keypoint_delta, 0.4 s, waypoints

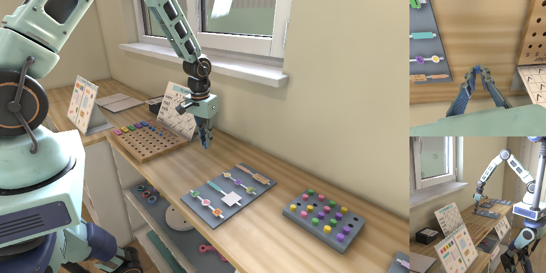R -6 427 757, 8 99 13, -80 -2 61, 15. Base. Camera 1281, -1 48 88, 100 2 0

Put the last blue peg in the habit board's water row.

R386498587491499528491499501 B500500500
